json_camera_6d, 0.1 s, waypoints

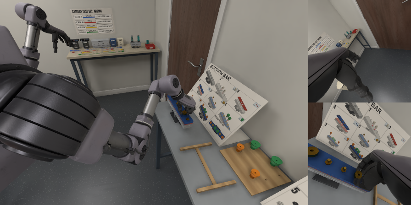R 167 52 777, -2 78 62, 99 -8 13, 19, tips 15 29 124, 22 63 125, 5 62 124, -12 42 56, -28 39 52. L -557 -337 873, -1 79 62, -35 58 -74, 96, tips 15 12 123, 26 -105 124, 5 -106 125, -16 -106 122, -40 -102 103. Base. Camera 623, 1 -79 -62
{"right": {"position": [0.167, 0.052, 0.777], "rotation": [-0.154, -0.618, 0.771, 0.988, -0.084, 0.131], "gripper": 0.019, "thumb": [0.015, 0.029, 0.124], "index": [0.022, 0.063, 0.125], "middle": [0.005, 0.062, 0.124], "ring": [-0.012, 0.042, 0.056], "little": [-0.028, 0.039, 0.052]}, "left": {"position": [-0.557, -0.337, 0.873], "rotation": [0.936, 0.222, -0.272, -0.351, 0.576, -0.738], "gripper": 0.096, "thumb": [0.015, 0.012, 0.123], "index": [0.026, -0.105, 0.124], "middle": [0.005, -0.106, 0.125], "ring": [-0.016, -0.106, 0.122], "little": [-0.040, -0.102, 0.103]}, "base": [0.000, 0.000, 0.000]}

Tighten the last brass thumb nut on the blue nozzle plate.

{"right": {"position": [0.169, 0.051, 0.778], "rotation": [0.007, -0.614, 0.789, 1.000, 0.011, 0.000], "gripper": 0.003, "thumb": [0.018, 0.045, 0.119], "index": [0.021, 0.056, 0.123], "middle": [0.005, 0.058, 0.122], "ring": [-0.012, 0.042, 0.056], "little": [-0.027, 0.040, 0.051]}, "left": {"position": [-0.557, -0.338, 0.873], "rotation": [0.936, 0.221, -0.273, -0.351, 0.576, -0.738], "gripper": 0.096, "thumb": [0.015, 0.012, 0.123], "index": [0.026, -0.105, 0.124], "middle": [0.005, -0.106, 0.125], "ring": [-0.016, -0.106, 0.122], "little": [-0.040, -0.102, 0.103]}, "base": [0.000, 0.000, -0.001]}
